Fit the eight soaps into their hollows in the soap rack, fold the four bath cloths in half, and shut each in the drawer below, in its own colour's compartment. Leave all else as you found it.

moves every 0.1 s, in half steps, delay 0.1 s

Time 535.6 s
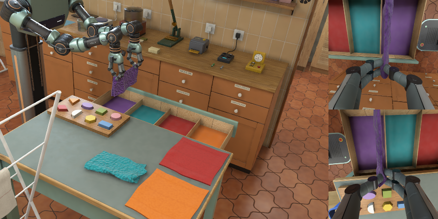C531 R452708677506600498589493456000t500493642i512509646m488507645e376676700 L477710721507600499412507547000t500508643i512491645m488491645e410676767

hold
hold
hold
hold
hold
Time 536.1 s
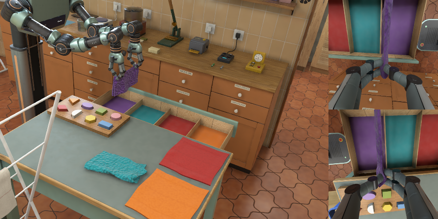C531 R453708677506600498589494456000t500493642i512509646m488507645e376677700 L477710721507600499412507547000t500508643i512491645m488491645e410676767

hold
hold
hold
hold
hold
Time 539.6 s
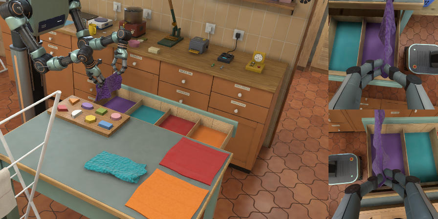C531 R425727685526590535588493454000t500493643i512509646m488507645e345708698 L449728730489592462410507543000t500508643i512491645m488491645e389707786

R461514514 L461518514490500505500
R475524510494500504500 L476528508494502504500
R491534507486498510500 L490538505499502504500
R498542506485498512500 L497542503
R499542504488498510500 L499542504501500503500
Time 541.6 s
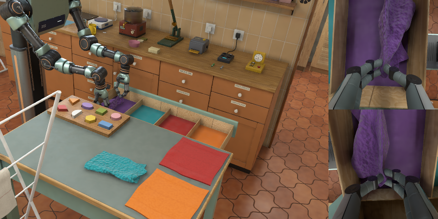C531 R432766681505600508590499457000t500493643i512509646m488507645e354703704 L456767726489597478411501546000t500508643i512491645m488491645e394702782

R533522486485500495500 L532524482511498483500
R528518487490500492500 L527518484508498484500
R524512487494500492500m500485493 L521512488505498485500
R517508489496500492500 L513508492504498489500
R511506493498500493500 L511504493503498492500
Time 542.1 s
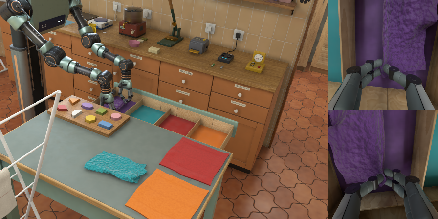C531 R440772678508600497590492457000t500493643i512509646m488507645e361697701 L463773722502599485411509545000t500508643i512491645m488491645e398696776

hold
R500498500499500497500 L499500502499500497500
hold
hold
hold
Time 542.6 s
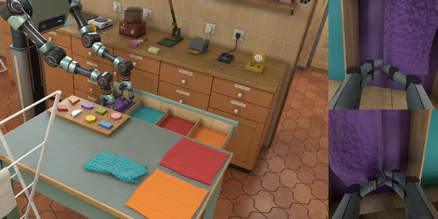C531 R442773676511599496589488457000t500493643i512509646m488507646e361696701 L466774720507599487411512544000t500508643i512491645m488491645e399695775

L497498501
R499498502
R499498502
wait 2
Rt500514493i500487494m500488494 Lt500485492i500512494m500513494
Rt500503498i500497498m500498498 Lt500497498i500502498m500503498
Rt500489502i500509500m500510500 Lt500510502i500491501m500491501
Rt500484503i500513501m500514501 Lt500515502i500487501m500487501
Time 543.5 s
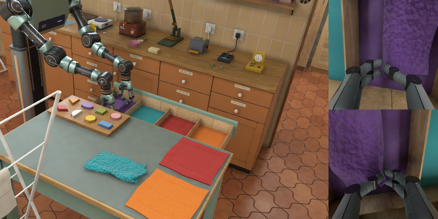C531 R442773676512599496589488457000t500492643i512510646m488509646e362696701 L466774720507599487411512544001t500508643i512490645m488490645e399695775

Rt500483503i500514501m500515501 Lt500517502i500486501m500486501
Rt500490502i500508501m500509501 Lt500510502i500492501m500492501
Rt500497500i500503500m500503500 Lt500503500i500498500m500498500
hold
R498494499 L499494502t500497499i500502499m500502499
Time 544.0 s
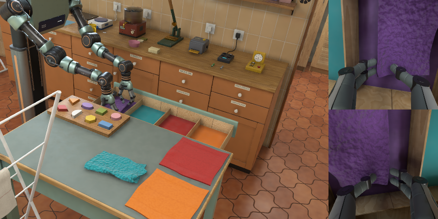C531 R442773676512599496589488457029t500476646i512522647m488523646e362696701 L466774720507599487411512544029t500524645i512477646m488477647e399695775

R500488500 L499488502t500494499i500505499m500505499
R500478500 L499478502t500490497i500507498m500507498
R502468501 L500468500t500502501i500499501m500499501
R500462500 L502460501502500501500
R500456500 L502454501
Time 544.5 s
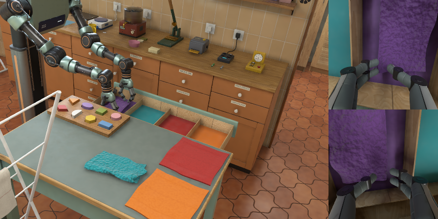C531 R443769676512599496589488457028t500477645i512522647m488523646e361696701 L466770720507599487411513544017t500517643i512482645m488482645e398696775

R500448500501500503500 L500444500504500499500
R500440500501500504500 L500436500509500499500
R500434500501500504500 L499438497511500498500
R500434500 L499460497
R500448500501500503500
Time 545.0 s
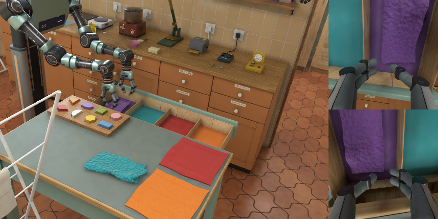C531 R444753676509599496590490457028t500477645i512522647m488523646e362696703 L467754720508599493411511545028t500523646i512479647m488478647e397695772

R500476500
hold
R497498501
hold
R499494502 L499492502
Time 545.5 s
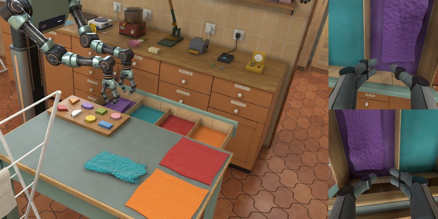C531 R444748676508600497590491457028t500477645i512522647m488523646e363695703 L467754720508599493411510545028t500523646i512479647m488478647e397694772

R506488500501500498500 L506486502
R515480499501498496500 L515476501498500499500
R520474499502498494500 L520468499497498497500
R526466499503498492500 L528456499497498497500
R535458498503498491500 L533448501497498497500
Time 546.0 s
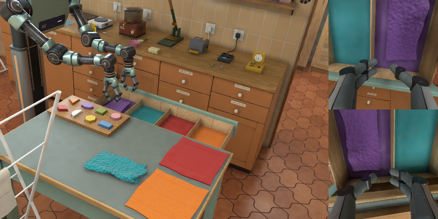C531 R448744675511599498590489457028t500477645i512522647m488523646e365693702 L471748720509599492411512544028t500523646i512479647m488478647e399692772

R541454493502500488500 L539442499495498496500
R541454491500500487500 L536446494494498494500
R541458487497500486500 L537452486491498488500
R541462485493500483500 L542458479492498482500
R540466484492502480500 L542462477490498480500
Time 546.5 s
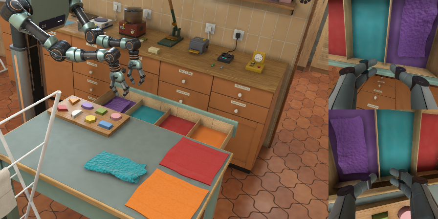C531 R458733673521598498589480458028t500477645i512522647m488523646e370686698 L481736718515598487411519542028t500523646i512479647m488478647e405687771

R534472487492502482500 L537470479492500482500
R527478490494500487500 L529478485494500487500
R520482492494500492500 L521482488495500490500
R510488495496500494500 L511488493496500492500
R503494499 L503494497
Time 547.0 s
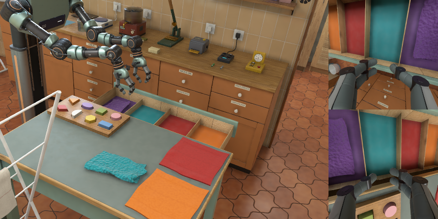C531 R468727669534594492584466459028t500477645i512522647m488523646e373682697 L491728712529594481415534539028t500523646i512478647m488478647e408682770

R497496501
hold
hold
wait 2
B503505496
B509512488
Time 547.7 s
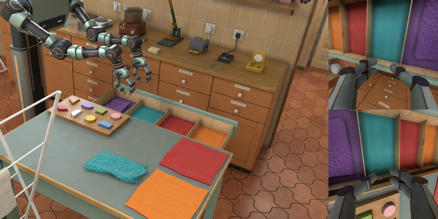C531 R468726669535593492584465459028t500477645i512522647m488523646e373682698 L492728712530593481415535539028t500523646i512478647m488478647e408682770

B516520480
B522528473
B527535466
B532541459
B535546454
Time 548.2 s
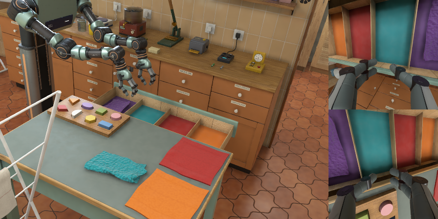C531 R473726663534593489581465452028t500477645i512522647m488523646e380682699 L500728704528593478419535546028t500523646i512478647m488478647e422682769

B539550450
B540551448
B542552447
B543553446
B541551449
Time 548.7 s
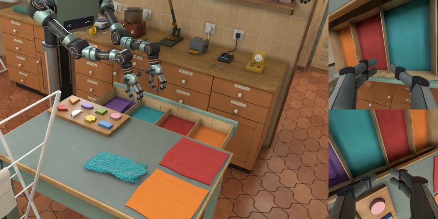C531 R482726649531593482570465438028t500477645i512522647m488523646e397682702 L516728684524593473429535561028t500523646i512478647m488478647e451682763

B537546453
L495494502 B534543456
B530538461
B524532468
B519525475
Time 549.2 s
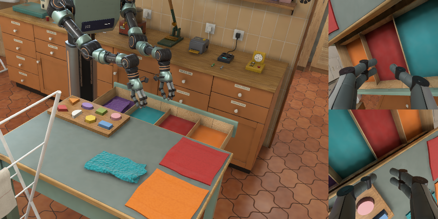C531 R488726634528593477558465427028t500477645i512522647m488523646e414683702 L528728663518593469441535572028t500523646i512478647m488478647e477682752

B513517483
B507509491
B503505495
B505508491
B511517482
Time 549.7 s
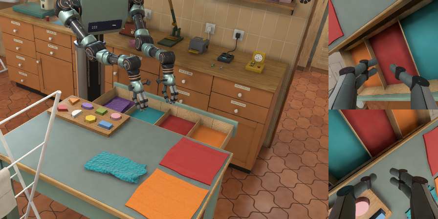C531 R489726629526593476554465423028t500477645i512522647m488523646e419683701 L530728655517593468445535576028t500523646i512478647m488478647e486683747

B519526472
B526534463
B531541456
B534546450
B537549445
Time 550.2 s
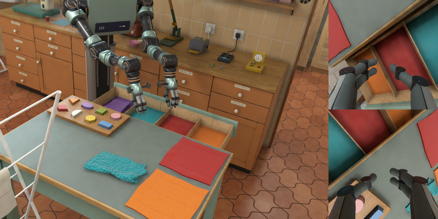C531 R489726620523593473544465418028t500477645i512522647m488523646e427682698 L532728641513593467454535582028t500523646i512478647m488478647e499682737

B539551443
B540552442
B540551443
B539550444
B536546448
